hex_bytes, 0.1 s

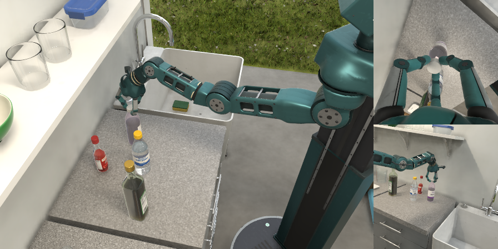R -229 912 1019, -18 98 9, 97 20 -17, 27, tips 0 -21 152, 14 8 152, -23 13 152. Camera 1120, -1 71 71, 100 1 0

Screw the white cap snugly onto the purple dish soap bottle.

80089A7BC800800800EB2800800800800800800800800800
